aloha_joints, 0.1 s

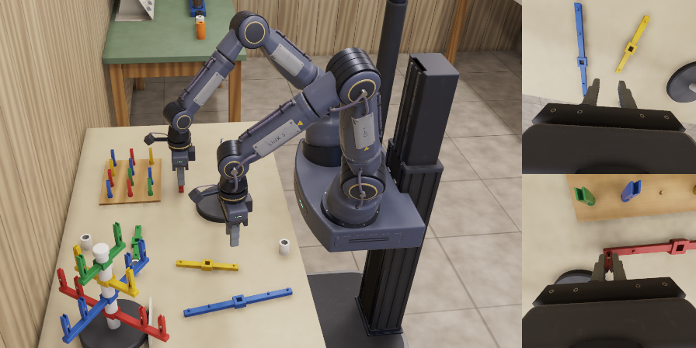R joints -20 53 -11 87 -16 46 24, 523 -91 43, 1 0 -100, 1 -100 0, 12. L joints -12 16 -23 111 -17 52 9, 398 293 151, 0 0 -100, 16 -99 0, 34. Torso joints 505. Base. Camera 480 1306 1071, -12 -80 -59, -99 12 3
[-0.210, 0.276, -0.403, 1.942, -0.303, 0.900, 0.166, 0.31, -0.356, 0.917, -0.191, 1.517, -0.273, 0.806, 0.418, 0.11, 0.505, 0.000, 0.000, 0.000]

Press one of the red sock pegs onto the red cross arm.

[-0.210, 0.276, -0.403, 1.940, -0.303, 0.902, 0.166, 0.31, -0.352, 0.923, -0.190, 1.518, -0.272, 0.799, 0.416, 0.00, 0.505, 0.000, 0.000, 0.000]
